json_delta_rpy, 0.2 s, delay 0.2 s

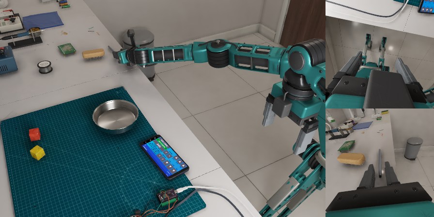R 458 -864 15, 15 -92 -37, -99 -16 1, 30. L 345 -32 198, 0 0 -100, 0 -100 0, 94. Camera 837 321 726, -34 -69 -64, -89 45 -1

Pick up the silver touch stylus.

{"right": {"position": {"x": -0.3, "y": -0.3, "z": -0.9}}}
